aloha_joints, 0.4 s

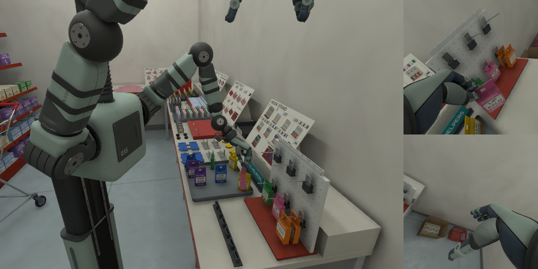R joints 154 -2 0 25 29 -93 -27, 526 -210 1554, 0 0 -100, 100 0 0, 81, tips 13 -10 103, 18 89 104, 3 89 105, -11 90 102. L joints 139 15 -26 127 -35 26 -21, 468 292 1034, 13 -23 -96, -99 -12 -10, 0, tips 13 -35 105, 20 -45 106, 6 -46 106, -8 -35 49. Torso joints 841. Base. Camera 545 -596 1523, -26 89 -38, 96 28 0
[2.418, 0.266, -0.458, 2.222, -0.614, 0.459, -0.375, 0.00, 0.013, -0.035, 0.105, 0.020, -0.045, 0.106, 0.006, -0.046, 0.106, -0.008, -0.035, 0.049, 2.694, -0.042, -0.006, 0.432, 0.506, -1.622, -0.471, 1.00, 0.013, -0.010, 0.103, 0.018, 0.089, 0.104, 0.003, 0.089, 0.105, -0.011, 0.090, 0.102, 0.841, 0.000, 0.000, 0.000]

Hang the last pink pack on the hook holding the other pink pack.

[2.240, -0.005, -0.176, 2.080, -0.174, 0.623, 0.316, 0.00, 0.013, -0.042, 0.102, 0.019, -0.041, 0.104, 0.005, -0.043, 0.104, -0.008, -0.035, 0.049, 2.697, -0.043, -0.006, 0.434, 0.509, -1.622, -0.473, 1.00, 0.013, -0.010, 0.103, 0.018, 0.089, 0.104, 0.003, 0.089, 0.105, -0.011, 0.090, 0.102, 0.841, 0.000, 0.000, 0.000]
